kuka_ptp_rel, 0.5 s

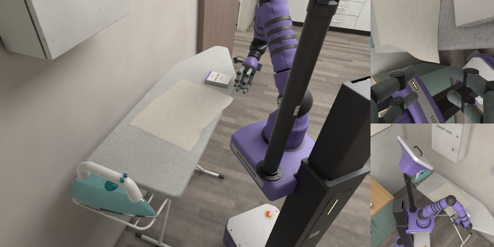R joints 1 38 -25 111 36 86 7, 379 1 922, -45 63 -64, 37 -52 -77, 40, tips 19 -28 147, 18 28 147, -18 28 146, -18 -28 147. Torso joints 509. Camera -486 641 1609, 70 -29 -66, -38 -92 0

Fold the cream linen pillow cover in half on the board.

PTP_REL {A1 2.01, A2 3.56, A3 1.19, A4 -2.29, A5 0.57, A6 2.86, A7 -1.34}
